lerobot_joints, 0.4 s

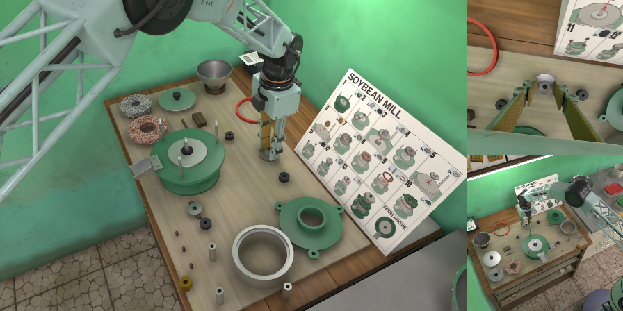R joints -26 63 67 0 50 25, 918 430 45, 0 0 -100, 1 -100 0, 46. Torso joints 230. Base. Camera 463 -241 835, 31 62 -72, 90 -44 0
{"j1.pos": -25.9, "j2.pos": 62.9, "j3.pos": 67.4, "j4.pos": 0.0, "j5.pos": 49.8, "j6.pos": 25.5, "grip.pos": 26, "t1.pos": 230.0, "forward.pos": 0.0, "left.pos": 0.0, "turn_left.pos": 0.0}

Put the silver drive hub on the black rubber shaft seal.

{"j1.pos": -25.8, "j2.pos": 62.9, "j3.pos": 67.5, "j4.pos": 0.0, "j5.pos": 49.7, "j6.pos": 25.5, "grip.pos": 8, "t1.pos": 230.0, "forward.pos": 0.0, "left.pos": 0.0, "turn_left.pos": 0.0}
